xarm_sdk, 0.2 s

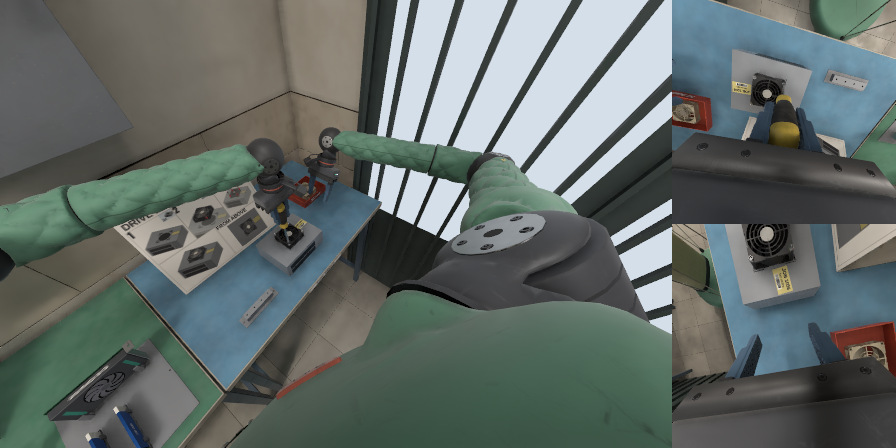R 680 -401 164, -11 41 -91, 96 28 1, 66. L 585 -204 254, -1 0 -100, -30 95 0, 29. Base. Head -38 50. Camera 124 -54 770, 50 -39 -77, -62 -79 0
right.set_servo_cartesian([679.7, -400.9, 164.1, 179.2, -25.2, 106.7])
right.set_gripper_position(509)
left.set_servo_cartesian([584.9, -204.5, 254.1, 180.0, -0.4, -162.7])
left.set_gripper_position(223)
base.move(0.0, 0.0, 0.0)
head.move(-38.1, 49.9)

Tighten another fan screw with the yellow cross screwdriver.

right.set_servo_cartesian([679.7, -401.0, 164.0, 179.1, -25.2, 106.8])
left.set_servo_cartesian([585.1, -204.8, 247.6, 180.1, -0.3, -163.2])
left.set_gripper_position(0)
